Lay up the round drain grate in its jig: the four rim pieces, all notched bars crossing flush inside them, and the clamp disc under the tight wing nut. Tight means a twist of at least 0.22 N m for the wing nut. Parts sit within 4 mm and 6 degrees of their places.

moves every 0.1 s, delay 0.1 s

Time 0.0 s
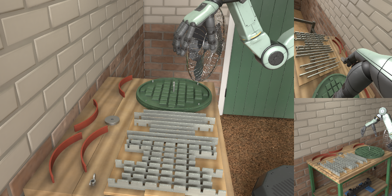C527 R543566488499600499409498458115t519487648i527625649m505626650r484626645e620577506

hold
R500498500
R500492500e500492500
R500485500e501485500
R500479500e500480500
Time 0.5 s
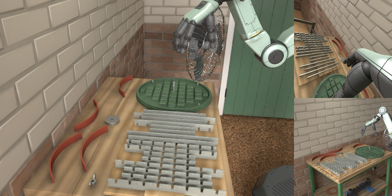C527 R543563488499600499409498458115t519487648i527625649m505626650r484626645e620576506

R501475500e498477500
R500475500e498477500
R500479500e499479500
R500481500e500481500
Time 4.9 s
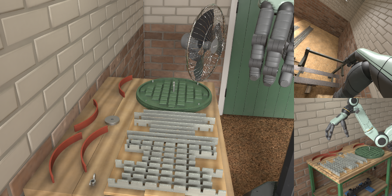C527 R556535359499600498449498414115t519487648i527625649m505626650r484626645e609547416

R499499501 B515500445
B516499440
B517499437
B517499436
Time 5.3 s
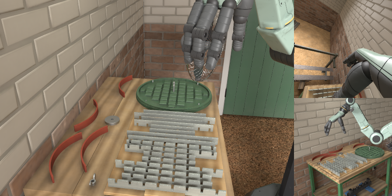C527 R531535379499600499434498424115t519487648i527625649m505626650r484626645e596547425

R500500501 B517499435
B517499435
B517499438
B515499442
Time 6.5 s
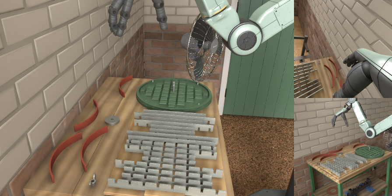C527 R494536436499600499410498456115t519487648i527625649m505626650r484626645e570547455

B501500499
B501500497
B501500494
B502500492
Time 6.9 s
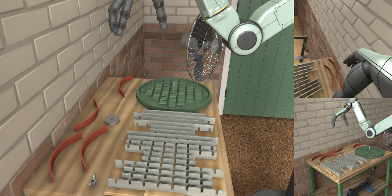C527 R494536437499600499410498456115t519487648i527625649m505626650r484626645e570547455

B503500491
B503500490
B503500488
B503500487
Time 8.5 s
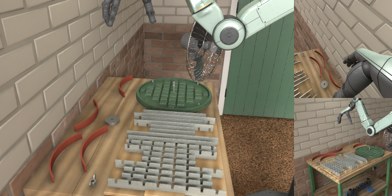C527 R485536466498600499404498473115t519487648i527625649m505626650r484626645e563547470

B504500484
B504500485
B504500485
B504500486
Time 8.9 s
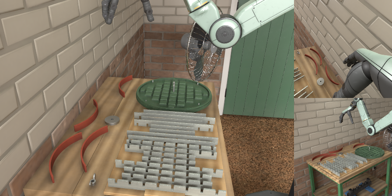C527 R484536474498600499403498478115t519487648i527625649m505626650r484626645e562547474

B503500487
B503500488
B503500489
B503500491
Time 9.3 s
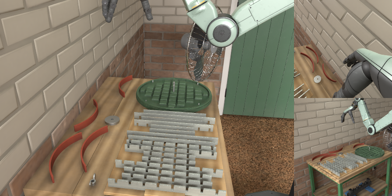C527 R483536480498600499402498481115t519487648i527625649m505626650r484626645e561547478

B502500492
B502500493
B502500495
B501500496
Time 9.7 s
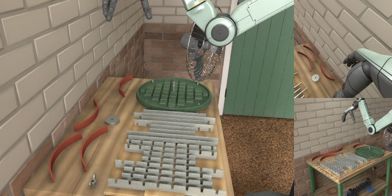C527 R482536485498600499401498484115t519487648i527625649m505626650r484626645e561547481

hold
hold
hold
hold
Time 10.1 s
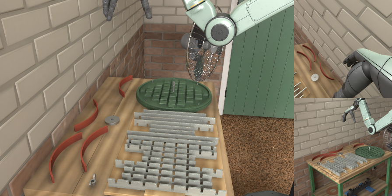C527 R482536486498600499401498485115t519487648i527625649m505626650r484626645e561547481

hold
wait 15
Ri499500500m500492500r500498500
Ri496500500m500469494r500477500
Ri494500499m501441472r501439484
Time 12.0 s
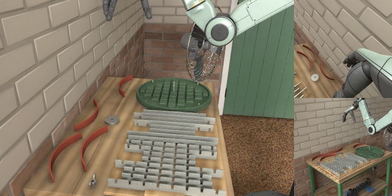C527 R482536486498600499401498484115t519487648i527625649m505623650r484626645e560547481

Ri494500499m502441447r502429448
Rm502466455r502455439
Rm501489476r502487457
Rm501497492r501499487
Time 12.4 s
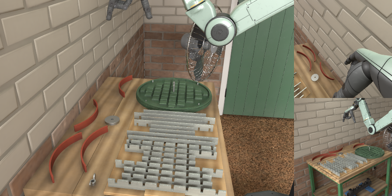C527 R482536486498600499401498484083t520487647i520625648m507554597r486548589e560547481

Rm501499494r500500495
hold
hold
hold
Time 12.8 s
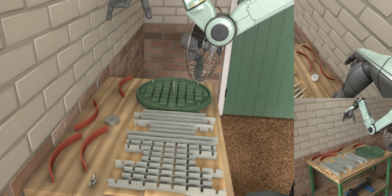C527 R482536486498600499401498484083t520487647i520625648m508552590r486548580e560547481

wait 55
R498503504500501500500t500503501i500498501
R497506508500502500500t500502501i500496502
R495510514500503500500t500499500
R493513519500504500500t500505501i500488502m500500499r500500499
R491517525500505500500t500504501i500499500r501500500
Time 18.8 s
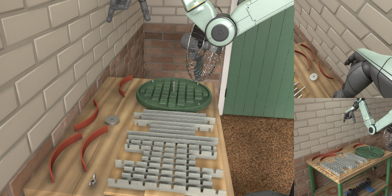C527 R481538489499600499401498487079t520488648i520621650m508552590r486548580e561548482

R490521529500506500500t500506501i500501499
R490525531500506501500t500507500i500502498r500500501
R490528531501506501500t500508500i500497498
R489530530501506500500t500507499
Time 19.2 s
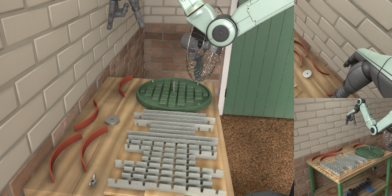C527 R477547501499600499400499495069t520495650i520614652m508552589r487548580e564550487

R489530530501506501500t500506499i500495499
R490530530501506501500t500508500i500495500
R492531531500505501500t500504500i500494500
R493533530500504501500t500505500i500495500
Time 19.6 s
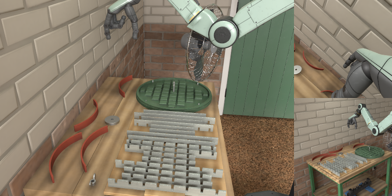C527 R472561515499600500400499504055t520505649i520607650m508552589r486548580e567552490

R493536529501504501500t499504500i499494500
R492537526501503501500t499507500i499495500
R492538523501502501500t500509500i500494500
R493537522501502501500t500510500i500495500
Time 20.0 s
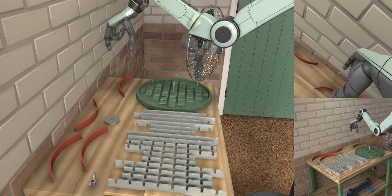C527 R469576528499600499400499510045t519512649i519599650m508552589r486548580e570552494

R494537521t500510500i500494500
R495538521500501501500t500503500i500495500
R495539520t500503500i500495500
R495536517t500503500i500495500
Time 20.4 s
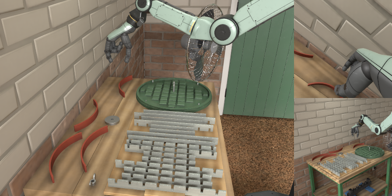C527 R466593537499600499401499512031t519522649i519592650m508552589r486548580e570551497

R496532514t500504500i500495500
R497526511t500505500i500495500
R498519508t500505500i500495500
R499513505t501508498i501492498m500500499r500500499
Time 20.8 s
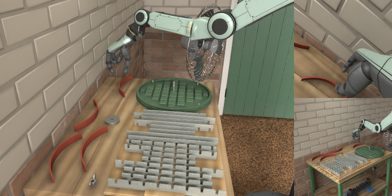C527 R464607544499600499401499512024t519526649i520586650m508552589r486548580e568546501

R499509504t500501500i500499500m500500501
Rt500504499i500496499m499500500
Rt501511498i502489498m500500497r500500497
Rt501500500i500501500m500500501r500500501
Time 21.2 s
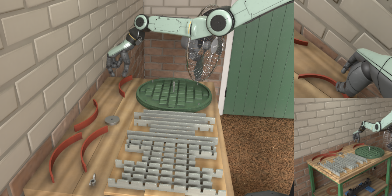C527 R464612546498600499401499512017t519531648i520582649m508552589r486548579e567544503

Rt500495501m500500502
Rr500500502
Ri499502501
hold
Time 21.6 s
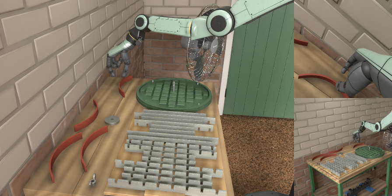C527 R464612546498600500401498512017t520531649i520582649m508552590r486548580e568545502

Rt500499500
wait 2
R501502500
R501504499
R501506498
R500508498
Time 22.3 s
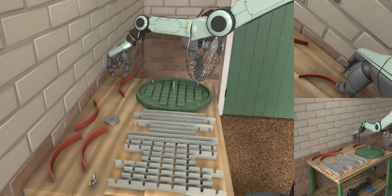C527 R464612546498600500401498512019t520530649i520583650m508552590r486548580e568545502

R500512499
R500513499
R500513499
R500511499501501500500
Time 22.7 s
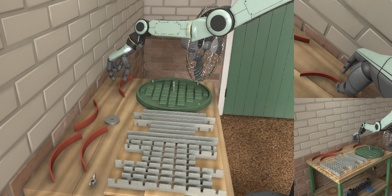C527 R464617545498600500401499512019t520530649i520583650m508552590r486548580e567544502

R500508499
R500506500500500500500
R500504500
R500503500
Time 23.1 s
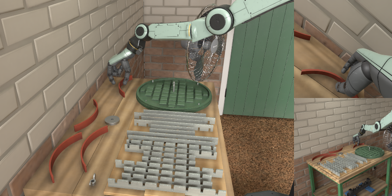C527 R464621545499600500401499512019t520530649i520583650m508552590r486548580e566543503

hold
hold
hold
hold
Rt500503500i501496500
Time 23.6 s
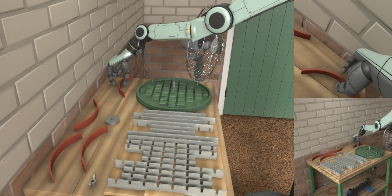C527 R464622545499600500401499512019t520530649i520583650m508552590r486548580e566542503

Rt500505500i501494500
Ri501494500
Rt500504500i500494500
Rt500504500i500494500
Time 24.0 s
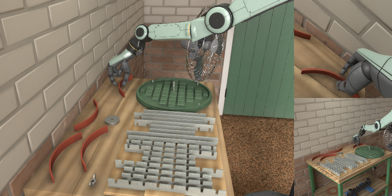C527 R464622545499600500401499512012t520534649i521578650m508552590r486548580e566542503

Ri501494500
Rt500504500i501494500
Rt500504500i501494500
Rt499504500i500494500
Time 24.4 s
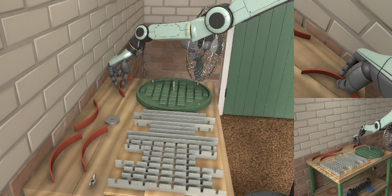C527 R464622545499600500401499512003t520539649i522569651m508552590r486548580e566542503

Rt499504500i500494500
Rt500504500
Rt500501500
Rt501512496i502487495m500500498r500500498
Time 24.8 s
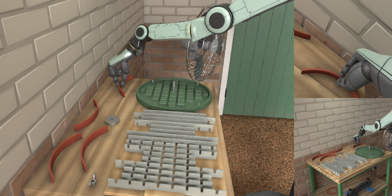C527 R464622545499600500401499512000t519543649i522564651m508552590r486548580e566542503

Rt503525490i505474488m500499496r500500496
Rt504535484i507465481
Rm500500496r500500496
Rm500500496r500500497
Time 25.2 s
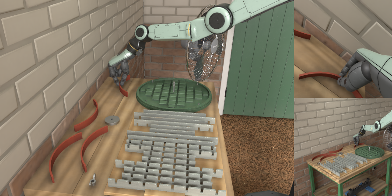C527 R464622545499600500401499512000t519545648i523561650m508551586r486548576e566542503

Ri507466482m500500496r500500497
Rt508533485m500500496r500501497
hold
Rt508528488i506472486m500500496r500501497
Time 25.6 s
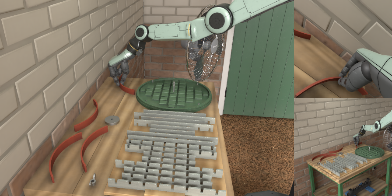C527 R464622545499600500401499512000t517545648i523561650m508552581r486549572e566542503

R500499500t507521492i504479491r500501497
Rt506515495i503485494m500500497r500501497
Rm500501498r500501498
Rm500502499r500502498
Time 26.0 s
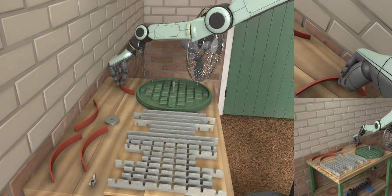C527 R464622545499600500401499512000t518545648i523562650m508552577r486550568e566542503

hold
Rt505513496i501487495m500501499
Rt505510497i500490496
Rt505508498i500492497
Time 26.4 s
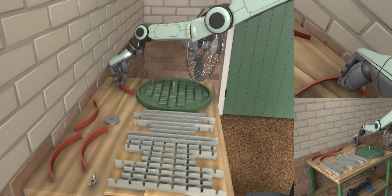C527 R464622545499600500401499512000t518544648i524561650m508554575r486552567e566542503

Rt505507498i500494498
Rt505506498i500495498m500500501r500499501
Rt504505499i500496499m500500502r500499502
Rm500500503r500499502
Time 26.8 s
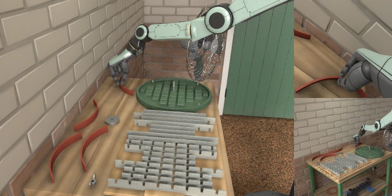C527 R464622545499600500401499512000t519543648i522562650m508554576r486552567e566542503

Rt503505499m500500503r500499503
Ri501496499m500499503
Rt503505499r500499502
Ri500497499m500500502r500499502
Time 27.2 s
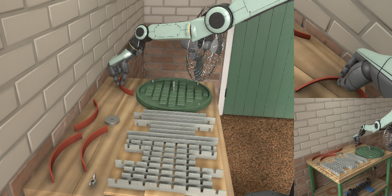C527 R464622545499600500401499512000t519543649i523562650m508553580r486550571e566542503

Rm500500502
hold
Rr500500501
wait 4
Rt501503499i500499500
Rt500501500i500500501
Rt500499500
Ri500501500
Rt501499500
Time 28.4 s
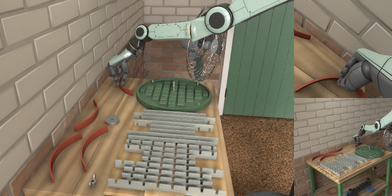C527 R464622545499600500401499512000t518541649i523562650m508553582r486549573e566542503

Rt501499500i500502501
Rt501496500i499508501
Rt501492499i498515499m500500504r500499503
Rt501491500i498516500m500500506r500499505
Rt500494500i499510500m500499504r500499505
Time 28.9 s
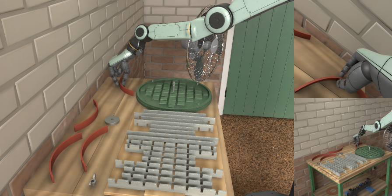C527 R464622545499600500401499512005t519536649i522569650m508553583r486549574e566542503

Rt500499500m500500503
Rt500501500i499500500m500500502r500500502
Rt500502500i500499500m500500502
Rt500503500
hold
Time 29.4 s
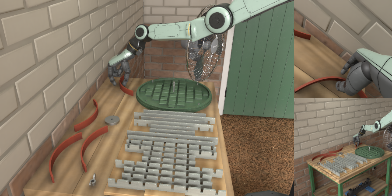C527 R464622545499600500401499512014t520533649i521578650m508552589r486548579e566542503

hold
hold
R500499499
R500497499t499499500i499501500
R501494500
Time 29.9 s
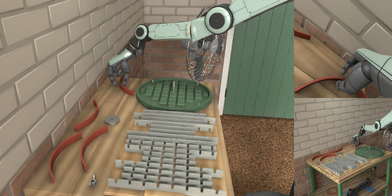C527 R464622545499600500401499512011t520535649i521578650m508552589r486548579e566542503

R501491500t500499500
R501488499500499500500t500497500i500503500
R502487499t500499500i500501500
R503488499500497500500t500497500i499504500
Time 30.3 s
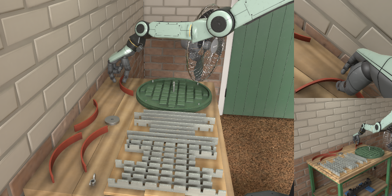C527 R465617544498600500401498512015t519532649i520580650m508552589r486548579e568545502

R503489499500495500500t501500500i500501500
R503491500500495500500t500496500i499504500
R503494501500496500500t500499500i500500499
R502496501500496500500t500497500i500503500
